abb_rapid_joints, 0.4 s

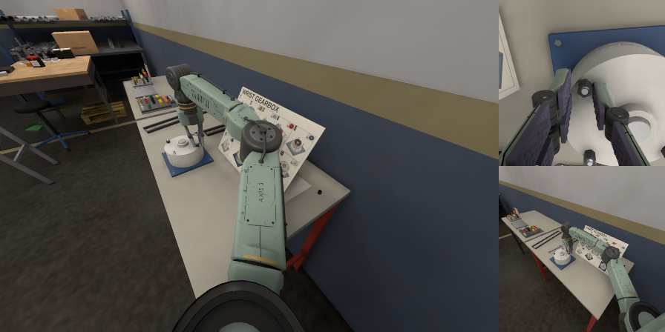R joints 19 102 -81 59 96 -104 -160, 854 122 95, 0 0 -100, -36 93 0, 21. Torso joints 615. Base. Head -8 42. Camera 239 -12 491, 73 -10 -67, -14 -99 0
MoveAbsJ [19.4,101.9,-81.1,59.4,95.7,-103.5,-159.5], vmax, fine, tool0;
g_MoveTo 20.5;
Set_torso [614.9];
Set_base [0.0,0.0,0.0];
Set_head [-8.0,42.1];

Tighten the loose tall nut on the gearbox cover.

MoveAbsJ [20.1,102.7,-82.3,59.6,97.4,-102.5,-130.3], vmax, fine, tool0;
g_MoveTo 0.0;
Set_base [0.1,0.1,0.0];
